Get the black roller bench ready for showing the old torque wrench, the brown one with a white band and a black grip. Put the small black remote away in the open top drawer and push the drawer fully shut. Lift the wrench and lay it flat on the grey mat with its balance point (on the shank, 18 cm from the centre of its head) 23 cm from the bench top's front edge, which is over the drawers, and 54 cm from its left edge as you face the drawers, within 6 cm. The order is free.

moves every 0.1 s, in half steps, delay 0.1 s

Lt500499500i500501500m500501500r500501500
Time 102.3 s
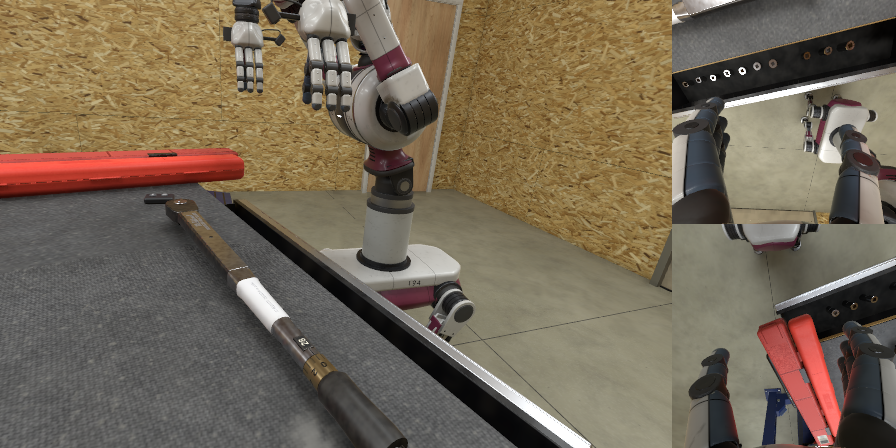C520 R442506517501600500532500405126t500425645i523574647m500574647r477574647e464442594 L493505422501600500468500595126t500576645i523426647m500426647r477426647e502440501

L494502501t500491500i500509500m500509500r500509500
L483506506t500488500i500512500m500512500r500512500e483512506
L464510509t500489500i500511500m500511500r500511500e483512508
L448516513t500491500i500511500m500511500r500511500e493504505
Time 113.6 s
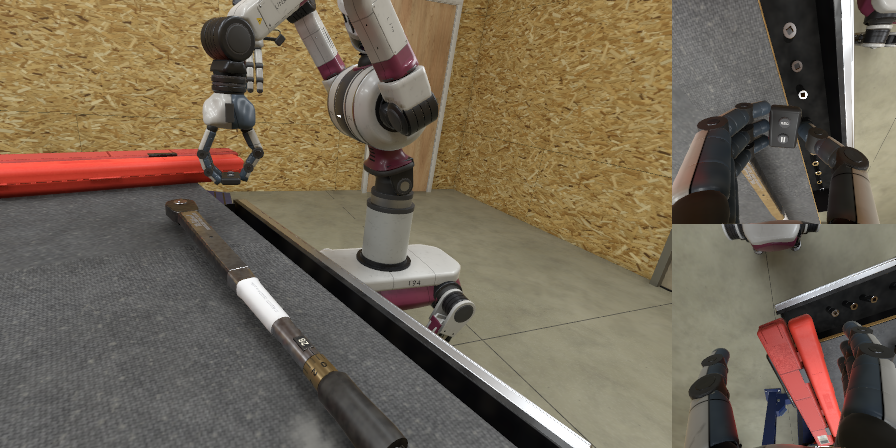C520 R442506517501600500532499405126t500425645i523574647m500574647r477574647e464442594 L453544433500600499597500524031t500525645i523476646m500476646r477476646e502443478

L536506487500536498500e517492490
L536506487500536498500e505494505
L536506487500536500500e498496514
L538506487500536500500e496498518
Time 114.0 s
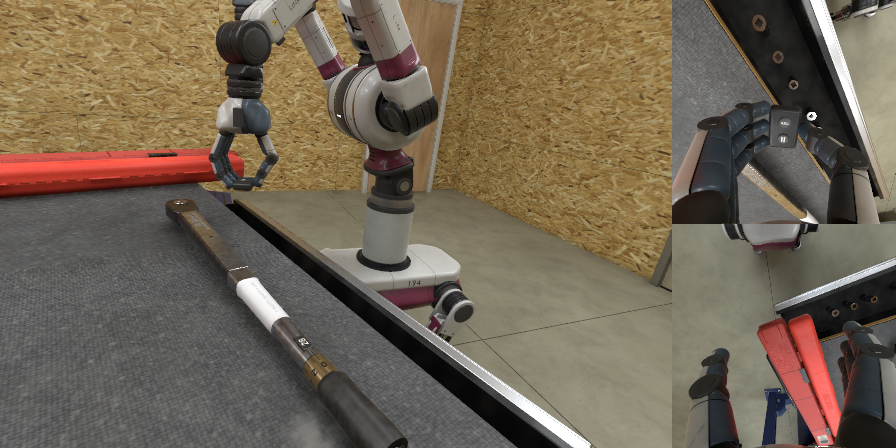C520 R442506517501600500532499405126t500425645i523574647m500574647r477574647e464442594 L462545430500600500600500494031t500525645i523476646m500476646r477476646e505441476

L536506487500536500500e496498516
L536506487500536500500e496498512
L536506487498536500500e497498510
L538506489498536498500e497500506
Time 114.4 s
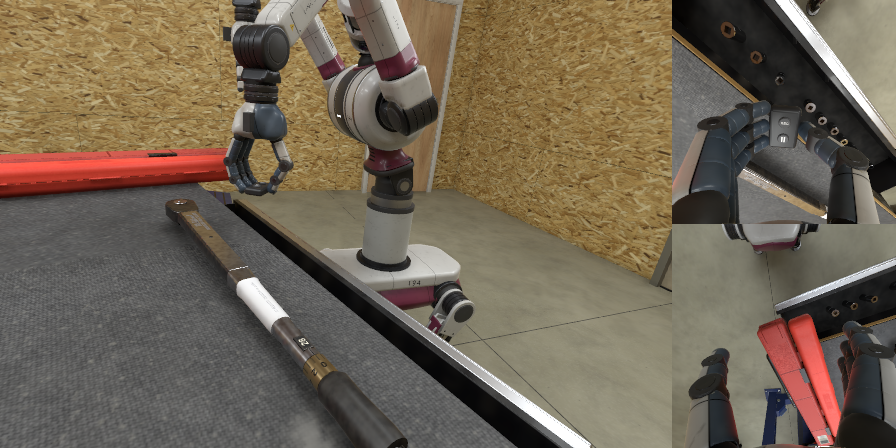C520 R442506517501600500532499405126t500425645i523574647m500574647r477574647e464442594 L470546427499600499595501468031t500525645i523476646m500476646r477476646e505440479

L536508489500536498500e499500504
L536506487500538500500e500500502
L536506487500538500500e500500502
L538504489500536500500e500500500
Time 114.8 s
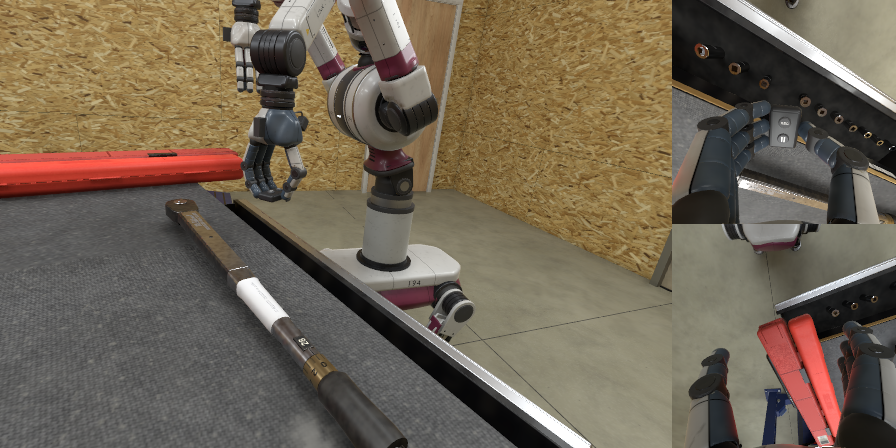C520 R442506517501600500532500405126t500425645i523574647m500574647r477574647e464442594 L477548425499600500584500446031t500525645i523476646m500476646r477476646e505440479

L536508489500536498500e503500494
L530518488500534498500e504502484
L524530489500530500500e508504473
L515552494500522500500e501512464
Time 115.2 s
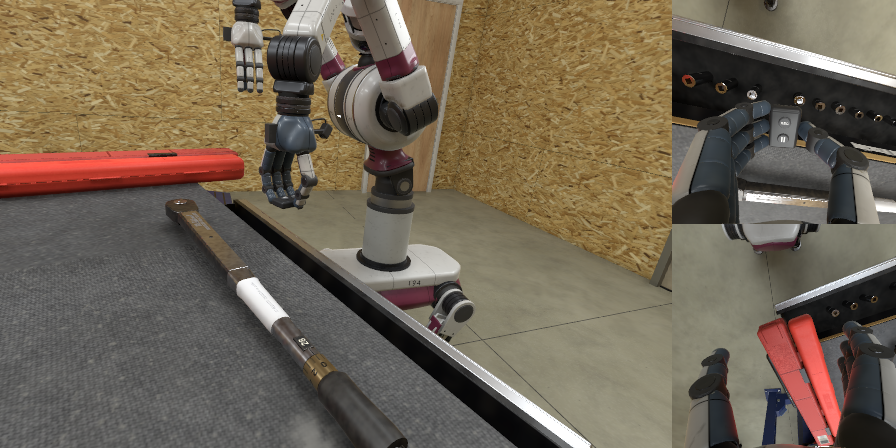C520 R442506517501600500532499405126t500425645i523574647m500574647r477574647e464442594 L484551422500600500568500427031t500525645i523476646m500476646r477476646e506440477

L506566499498514500500e491522458
L502566500498510500500e487524460
L500554500500508500500e488522466
L500538500500506500500e491518475
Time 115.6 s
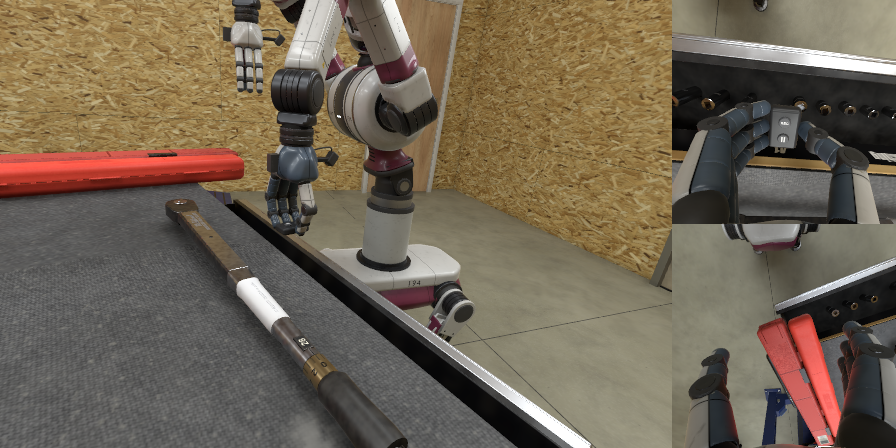C520 R442506517501600500532499405126t500425645i523574647m500574647r477574647e464442594 L486563421500600500560500420031t500525645i523476646m500476646r477476646e505444469

L500524500500504500500e494512485
L498512500e499504492
Le500500498
hold
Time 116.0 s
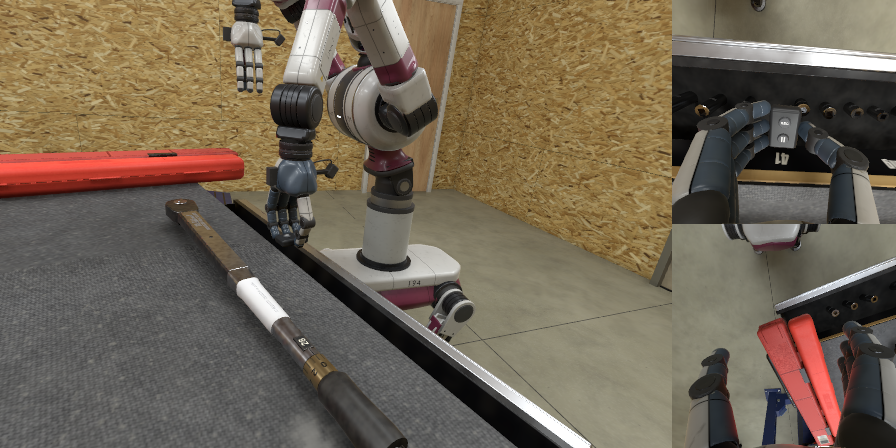C520 R442506517501600500532499405126t500425645i523574647m500574647r477574647e464442594 L485568421500600500558500418031t500525645i523476646m500476646r477476646e503447465

hold
L500506500
L500510502
L500520502
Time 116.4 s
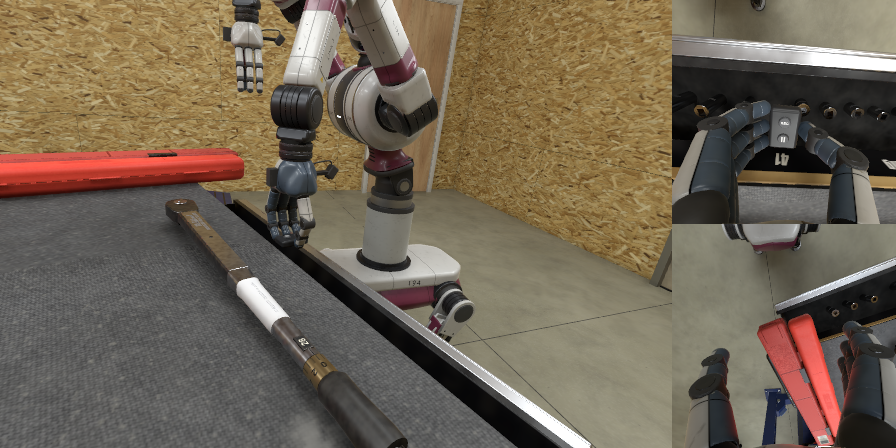C520 R442506517501600500532499405126t500425645i523574647m500574647r477574647e464442594 L486569422500600500558500418031t500525645i523476646m500476646r477476646e503448464

L498528502
L498536502
L499540504500502502500
L499542504
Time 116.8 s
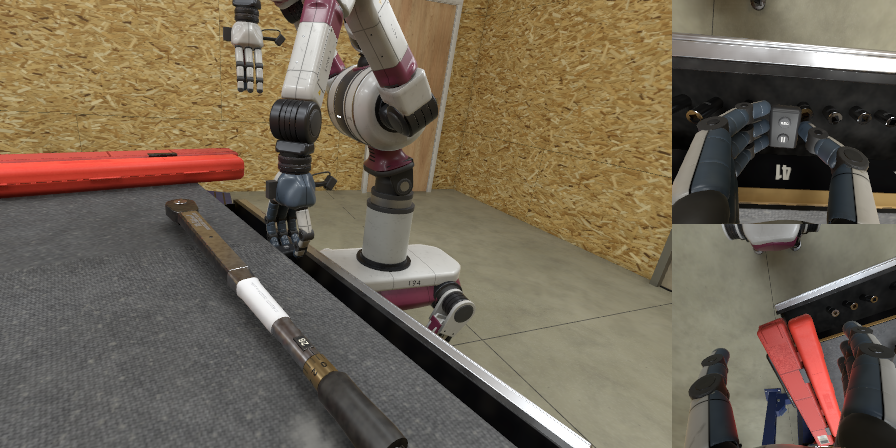C520 R442506517501600500532499405126t500425645i523574647m500574647r477574647e463443594 L485575422500600500558500418031t500525645i523476646m500476646r477476646e502450462

L500542502
L496542501
L498542502e485528480
L500542502
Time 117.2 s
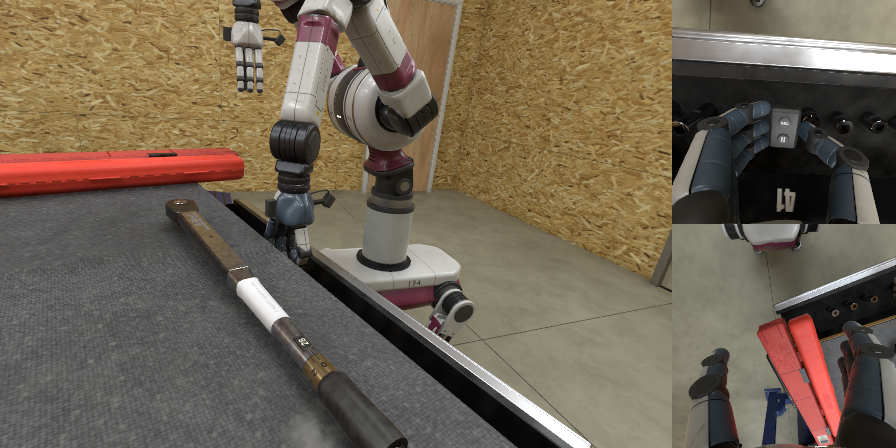C520 R442506517501600500532499405126t500425645i523574647m500574647r477574647e464442594 L485584422499600500557500418031t500525645i523476646m500476646r477476646e500456456

L500542500
L500542500
L500542500
L502540500
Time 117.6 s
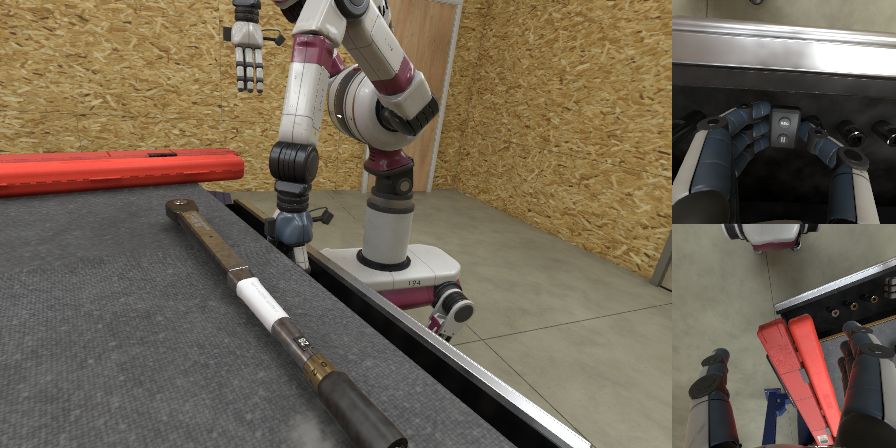C520 R442506517501600500532499405126t500425645i523574647m500574647r477574647e464442594 L485593423499600500557500418031t500525645i523476646m500476646r477476646e497462451

L502540500
L500536500
L500530500
L500520500
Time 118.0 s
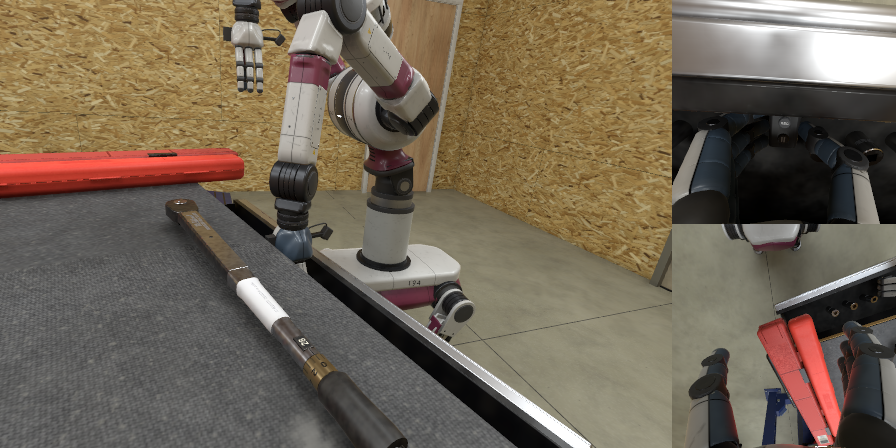C520 R442506517501600500532499405126t500425645i523574647m500574647r477574647e464442594 L485601422499600500557500418031t500525645i523476646m500476646r477476646e496469447

L502514500t500489497r500509498
hold
hold
hold
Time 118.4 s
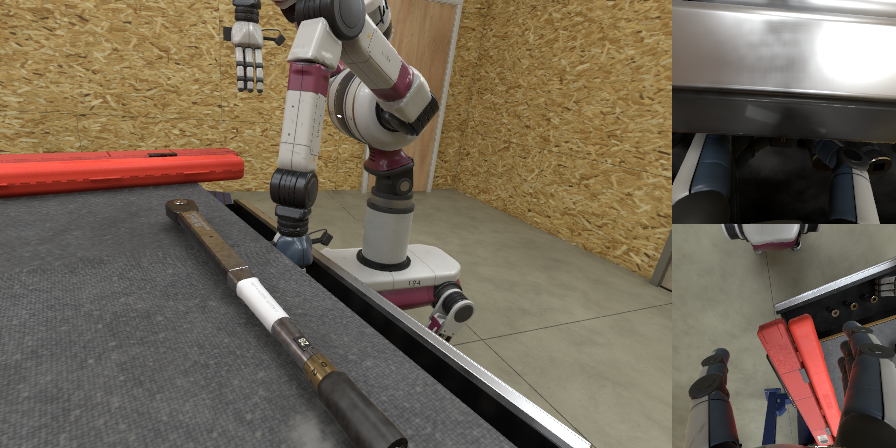C520 R442506517501600500532499405126t500425645i523574647m500574647r477574647e464442594 L485604423499600500557500418031t500525645i523477646m500476646r477477646e495471445

L500500500
L500504500
L500506500
L500506500
L498504500
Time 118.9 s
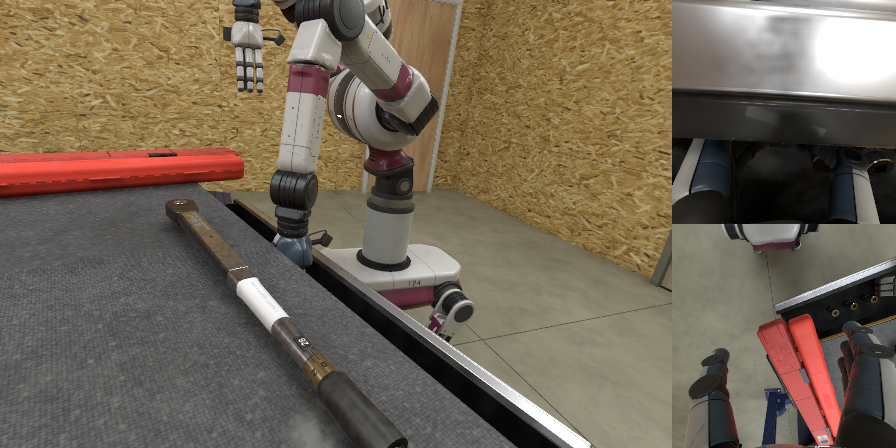C520 R442506517501600500532499405126t500425645i523574647m500574647r477574647e464442594 L485605423499600500557500418031t500525645i523477646m500476646r477477646e495472444

L498504500
L500504500
L500506500
L500506500
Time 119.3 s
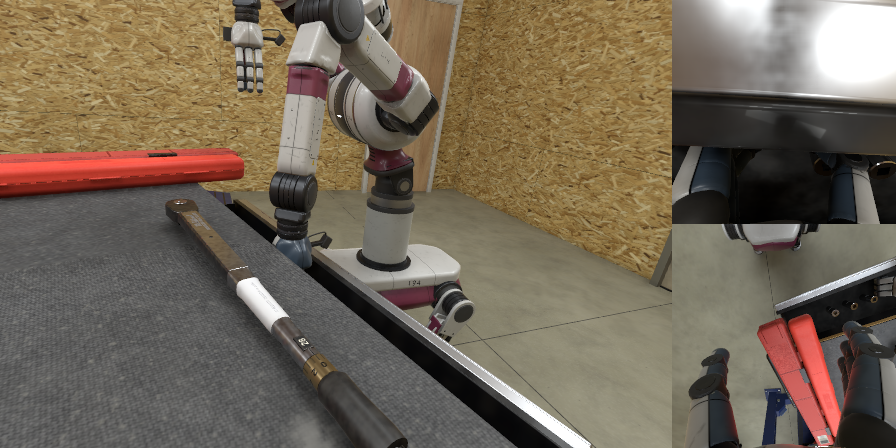C520 R442506517501600500532499405126t500425645i523574647m500574647r477574647e464442594 L485606422499600500557500418031t500525645i523477646m500476646r477477646e495473444

L500506500
L500504500
L500504500
L500504500
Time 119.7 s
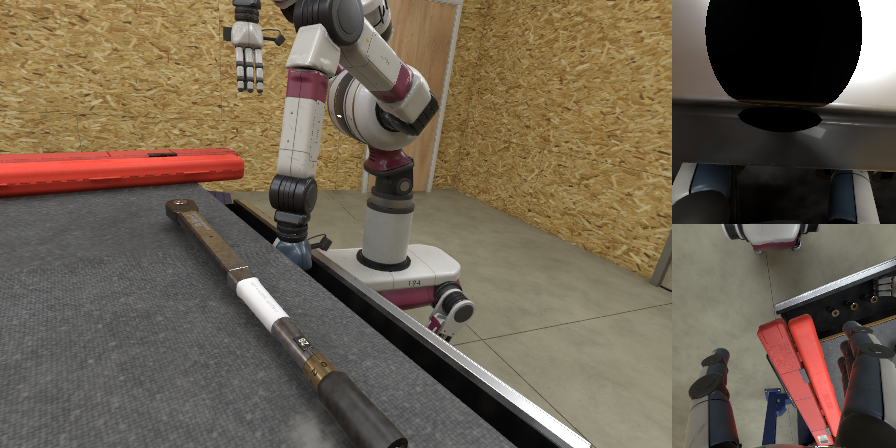C520 R442506517501600500532499405126t500425645i523574647m500574647r477574647e464442594 L485607422499600500557500418031t500525645i523477646m500476646r477477646e495474443

L500504500
L500500500
hold
hold
hold
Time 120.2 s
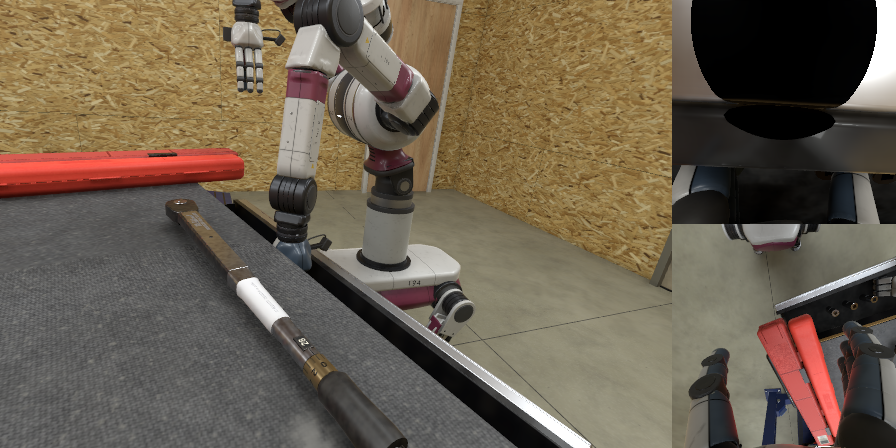C520 R442506517501600500532499405126t500425645i523574647m500574647r477574647e464442594 L485607422499600500557500418031t500525645i523477646m500476646r477477646e495474443

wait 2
Lt500493498i500504499m500503499r500505498
Lt500499500i500501500m500501500r500501500
Lt500501500i500499500m500499500r500499500
Lt500502500i500497500m500497500r500497500
Lt500503500i500496500m500496500r500496500
Lt500506500i500493500m500494500r500494500
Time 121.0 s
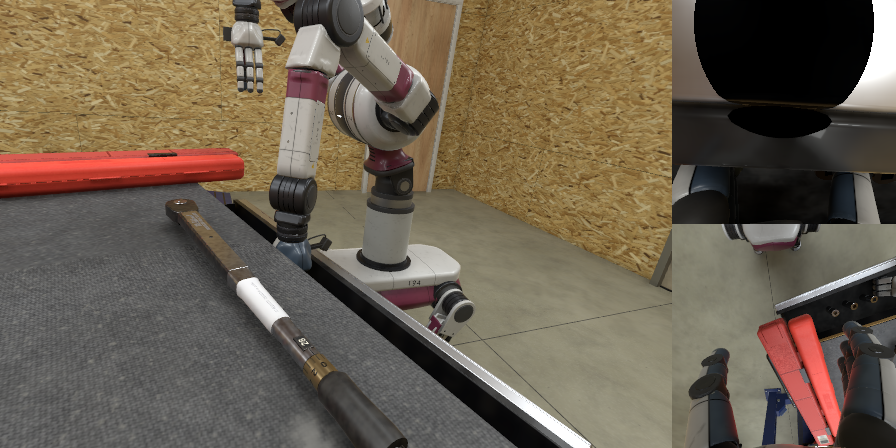C520 R442506517501600500532499405126t500425645i523574647m500574647r477574647e464442594 L485607422499600500557500418035t500528645i523475646m500474646r477474647e495474443

Lt500506500
hold
Lt500502500i500497500
hold
Li500498500
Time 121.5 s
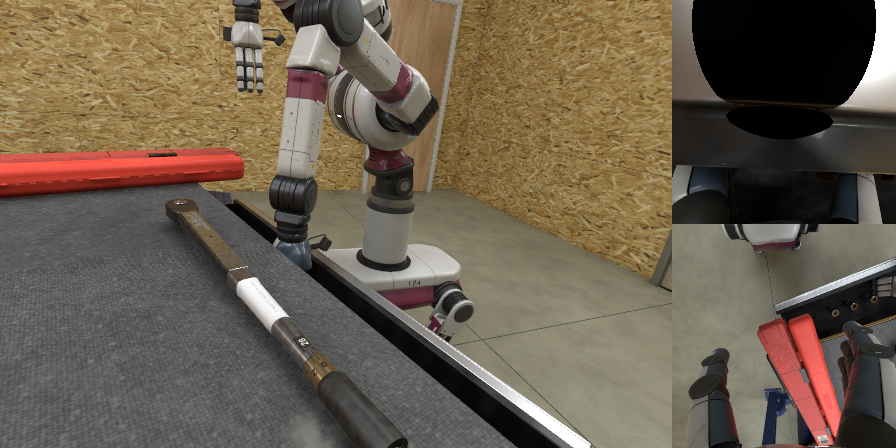C520 R442506517501600500532499405126t500425645i523574647m500574647r477574647e464442594 L485607422499600500557500418046t500533645i523469646m500469646r477469647e495474443

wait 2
L500490500i500500501
L500480500i500501500
L500464500
L500450500
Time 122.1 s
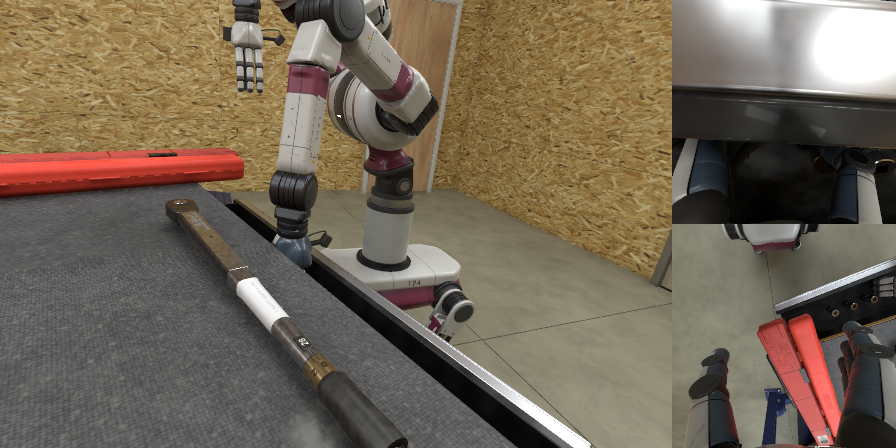C520 R442506517501600500532499405126t500425645i523574647m500574647r477574647e464442594 L485604422499600500557500418046t500533645i523468647m500469646r477469647e495472444

L500436500
L502430500
L502428500502498498500
L500428500
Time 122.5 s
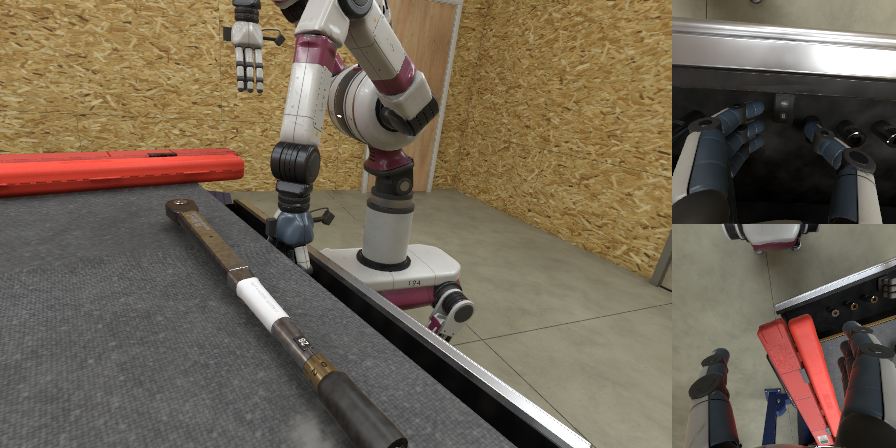C520 R442506517501600500532500405126t500425645i523574647m500574647r477574647e464442594 L485590423499600500557501418046t500533645i523469646m500469646r477469647e499462450

L500428500e510454548
L504432501
L516448502500490500500
L530464502500480502500
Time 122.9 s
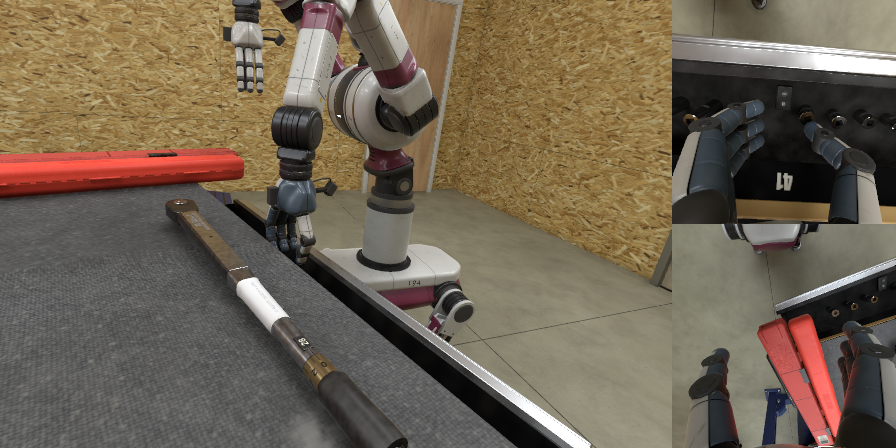C520 R442506517501600500532499405126t500425645i523574647m500574647r477574647e464442594 L486576423499600500558501419046t500533645i523469646m500469646r477469647e502452459

L544480504500470502500
L552490505498466502500
L554496503497464504500
L554496501497464504500
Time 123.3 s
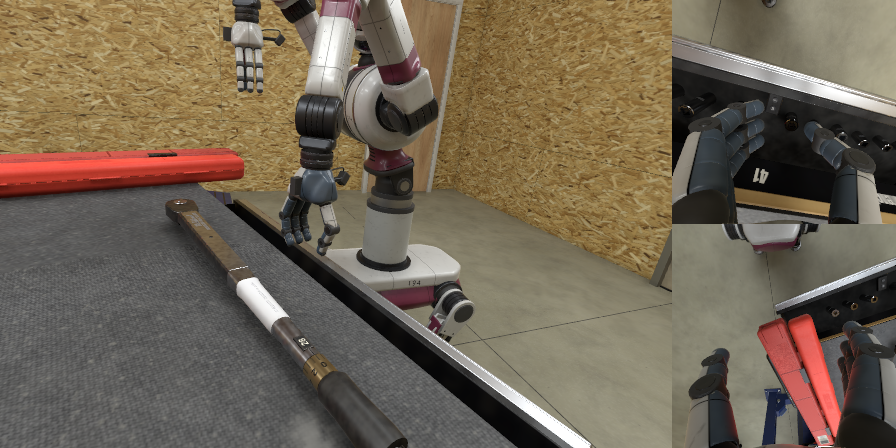C520 R442506517501600500532499405126t500425645i523574647m500574647r477574647e464442594 L495572423497600499575501434046t500533645i523469646m500469646r477469647e508446461

L554496501499464504500e529488496
L552498501499464504500e516492500
L547500496499464508500e508496499
L543502492499464510500e505500495
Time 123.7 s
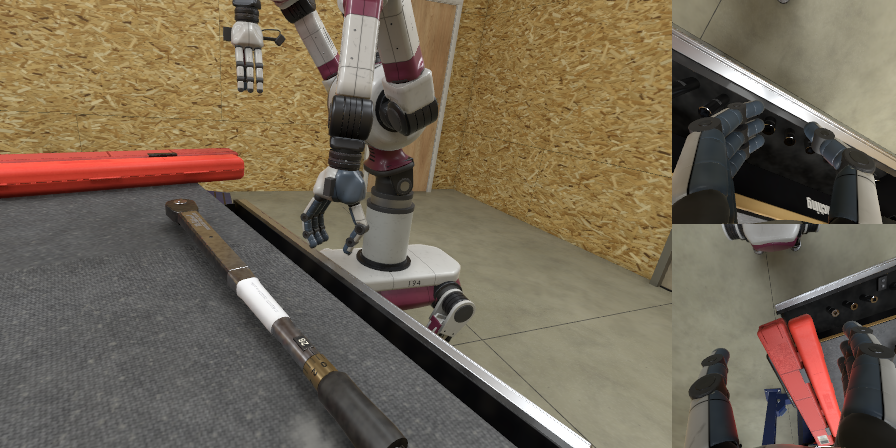C520 R442506517501600500532499405126t500425645i523574647m500574647r477574647e464442594 L507571423493600497591505459046t500533645i523469646m500469646r477469647e515443460

L543504492501464510500e505504491
L543506492501466510500e508504487
L541506493501466510500e510506485
L542506491501466510500e510504483
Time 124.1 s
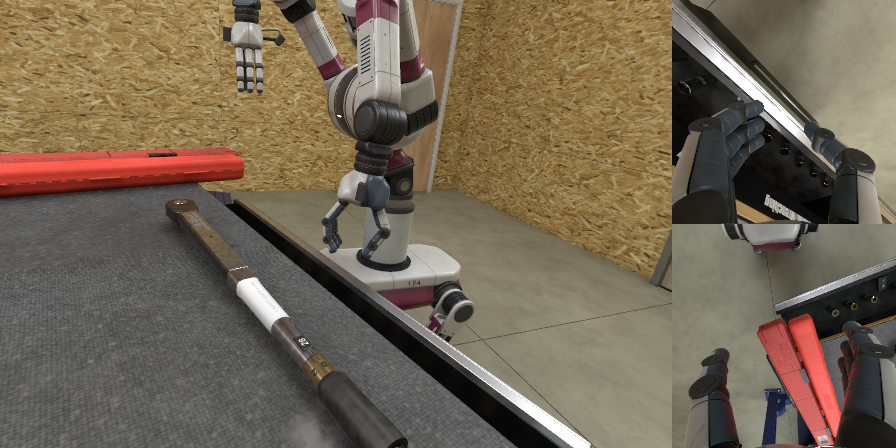C520 R442506517501600500532499405126t500425645i523574647m500574647r477574647e464442594 L515572422487599495597512480046t500533645i523469646m500469646r477469647e516443458

L543506494501464510500e513506482
L543506494499464510500e513506482
L541506493499464510500e515506482
L541506493501466510500e515508480
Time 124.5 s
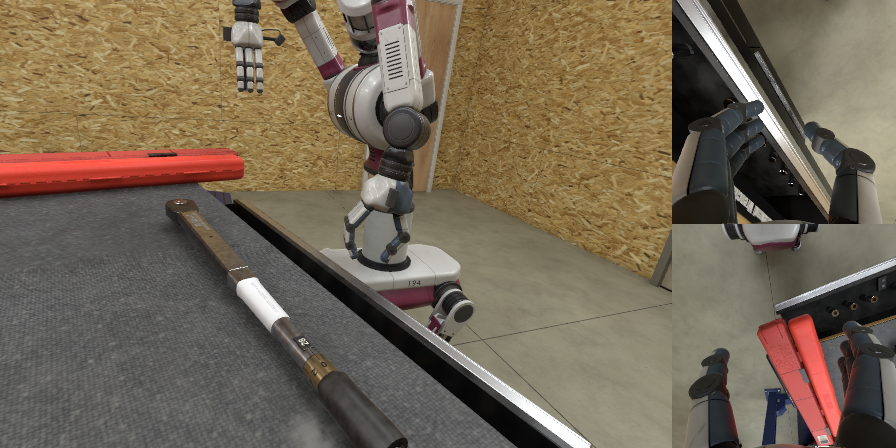C520 R442506517501600500532499405126t500425645i523574647m500574647r477574647e464442594 L524573420481598490598520506046t500533645i523469646m500469646r477469647e519445454

L541506493501466510500e507512479
L541506493501466510500e499516478
L537514493501466510500e494524471
L529524492501468510500e491536462
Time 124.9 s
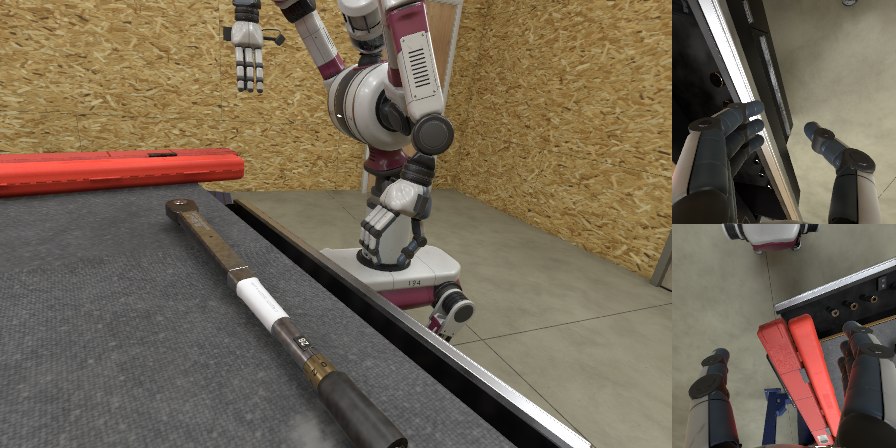C520 R442506517501600500532499405126t500425645i523574647m500574647r477574647e464442594 L533575418476596485590528533046t500533645i523469646m500469646r477469647e521449448

L518544488501472510500e481556449
L508558487500476512500e474574440
L504560488498480512500e473578444
L501550492499484510500e480570457
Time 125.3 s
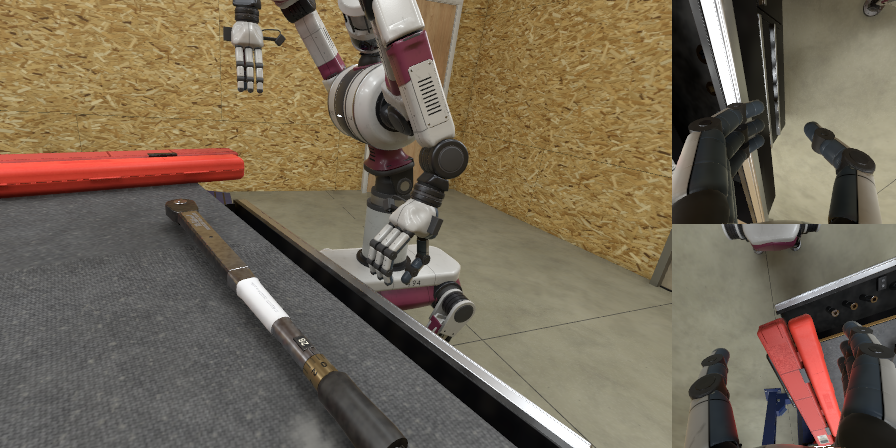C520 R442506517501600500532499405126t500425645i523574647m500574647r477574647e464442594 L535584416472594481581534548046t500533645i523469646m500469646r477469647e517458439

L501536496499490506500e486550472
L500522498499492504500e488534484
L500512498e495520491
L500504500e498504498
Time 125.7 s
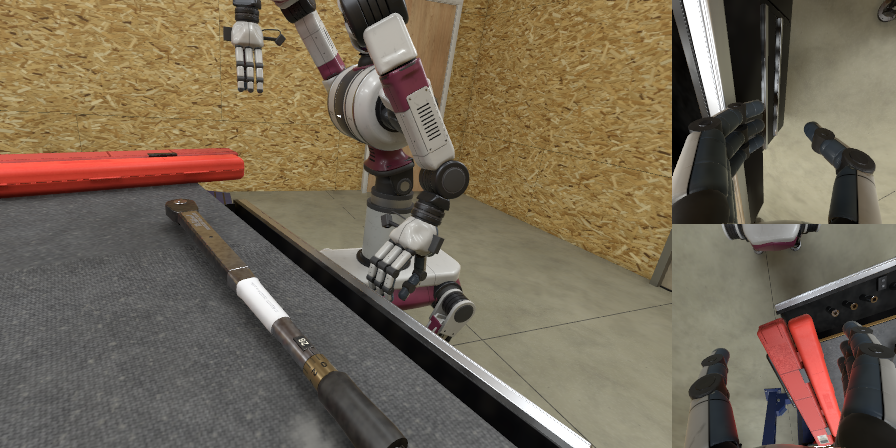C520 R442506517501600500532499405126t500425645i523574647m500574647r477574647e464442594 L535591415469593478576538553046t500533645i523469646m500469646r477469647e513469433

hold
hold
hold
L496500497e488508502
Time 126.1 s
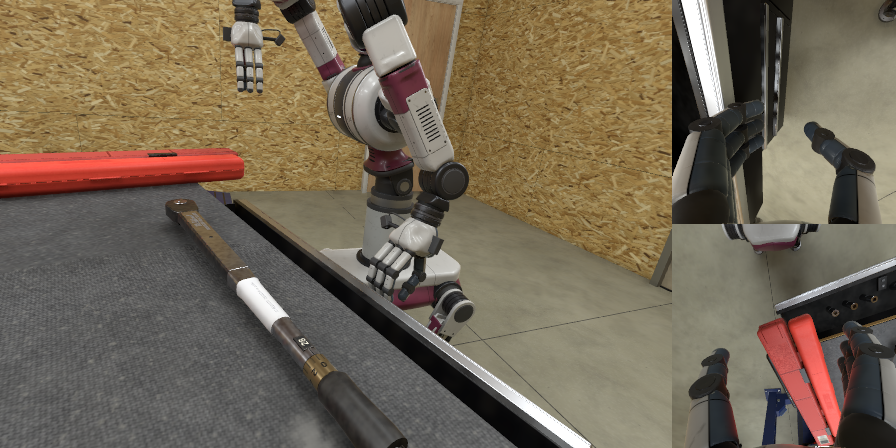C520 R442506517501600500532499405126t500425645i523574647m500574647r477574647e463443594 L535591415469593478576538553046t500533645i523469646m500469646r477469647e513470433

L493500495e479510505
L491500493e477512505
L491502493e477510507
L489500492e485506506
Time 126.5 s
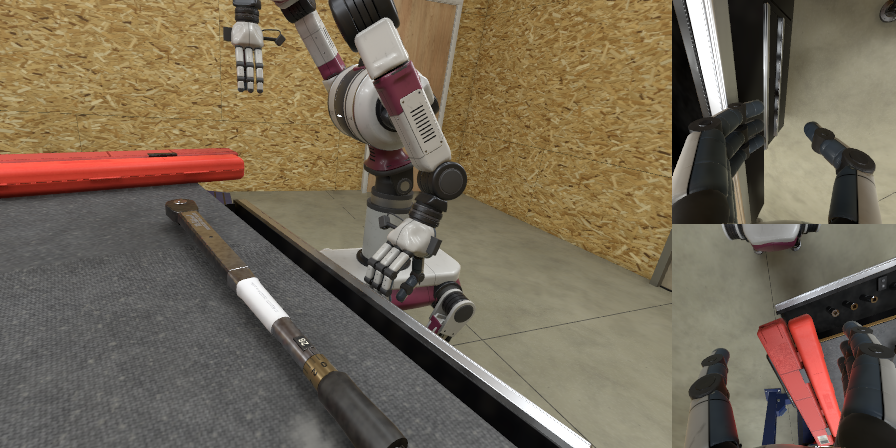C520 R442506517501600500532500405126t500425645i523574647m500574647r477574647e464442594 L534592414469593478576537554046t500533645i523469646m500469646r477469647e509472434

L491498493e495504503
L491500493
L487500490
L487500490m500498501
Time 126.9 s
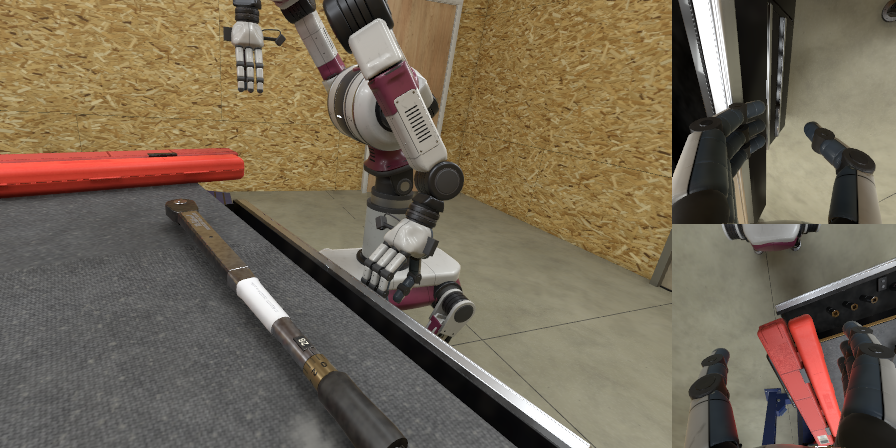C520 R442506517501600500532499405126t500425645i523574647m500574647r477574647e463443594 L532591413469593478576538553045t500533645i523470646m500470646r477470646e508472434

L489500492i500498501r500498501
L489500492
L489500492i500499500m500498500r500497500
L487502492
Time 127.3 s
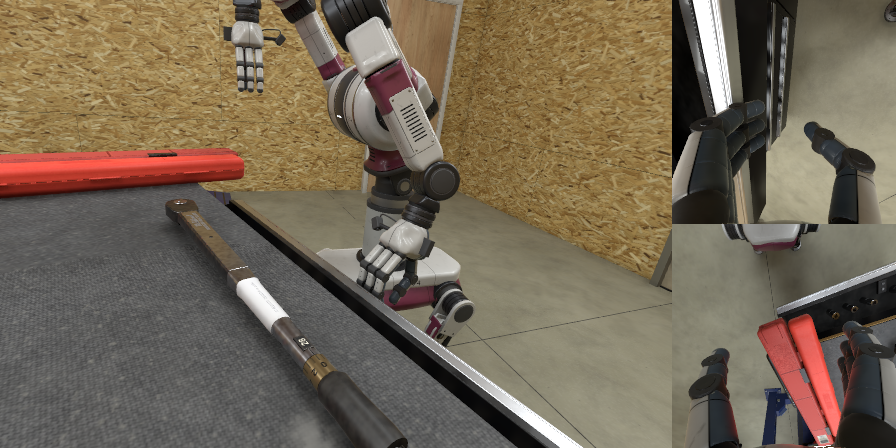C520 R442506517501600500532499405126t500425645i523574647m500574647r477574647e464442594 L530591411469593478576538554045t500533645i523470647m500470647r477470647e507472435

L489500492i500499500
L489500492m500498500
L489500492m500498500
L489500492
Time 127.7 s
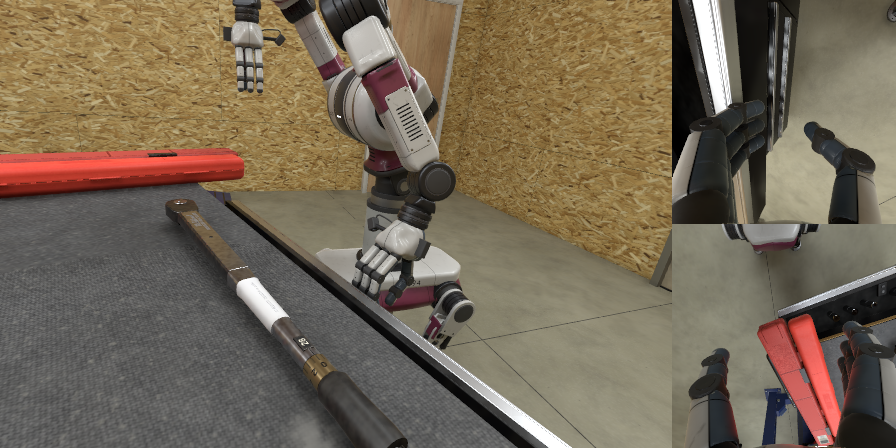C520 R442506517501600500532499405126t500425645i523574647m500574647r477574647e463443594 L528591410469593478575538554046t500533645i523469647m500469647r477469646e506471436

L489500492r500497500
L489500492
L487502492m500498500
L487502490
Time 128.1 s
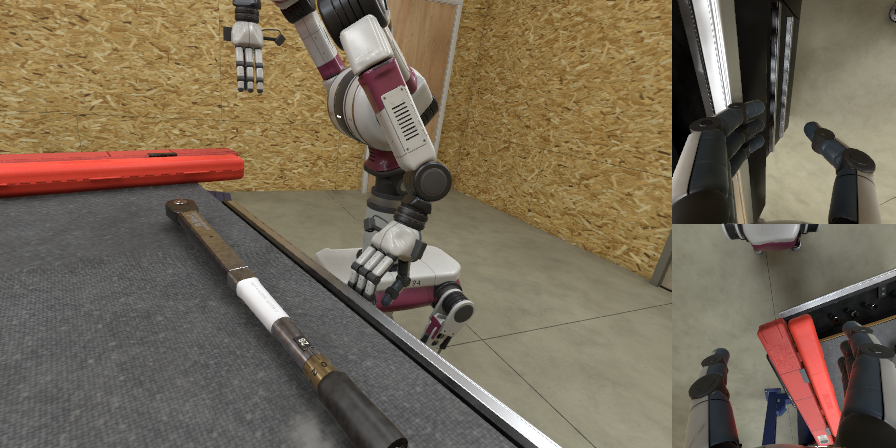C520 R442506517501600500532499405126t500425645i523574647m500574647r477574647e464443594 L526591408469593478575538554046t500533645i523469647m500469647r477469646e505471437

L489502492
L489500492
L489500492
L489500492r500498501
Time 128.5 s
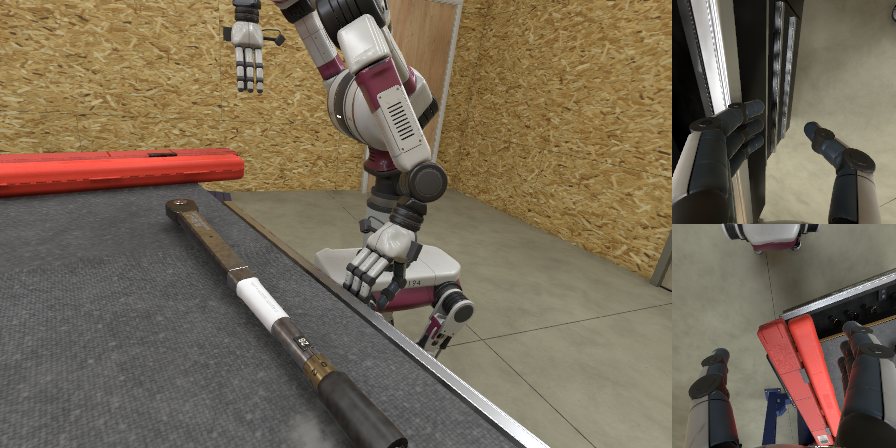C520 R442506517501600500532499405126t500425645i523574647m500574647r477574647e464443594 L524592407469593478575538554047t500533645i523469647m500469647r477469646e504471437

L489500492
L489500492
L489500492
L489500492
